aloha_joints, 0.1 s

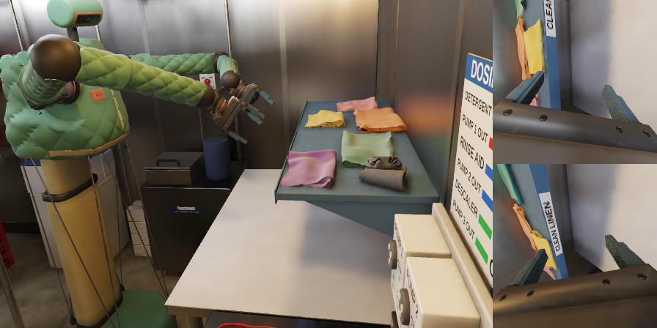R joints 111 43 -120 119 -141 49 -5, 822 -103 1276, 74 25 -63, -59 -20 -78, 99. L joints 86 53 -92 122 38 -57 -24, 805 149 1274, 76 -26 -60, -57 20 -80, 99. Torso joints 910. Base. Camera 1226 -1417 1646, -30 89 -34, 95 29 -8
[1.499, 0.931, -1.599, 2.135, 0.656, -0.999, -0.421, 0.90, 1.929, 0.746, -2.100, 2.079, -2.466, 0.847, -0.092, 0.90, 0.910, 0.000, 0.000, 0.000]

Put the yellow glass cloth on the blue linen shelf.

[1.512, 0.967, -1.610, 2.208, 0.650, -1.069, -0.359, 0.94, 1.954, 0.802, -2.118, 2.159, -2.460, 0.873, -0.100, 0.94, 0.906, 0.000, 0.000, 0.000]
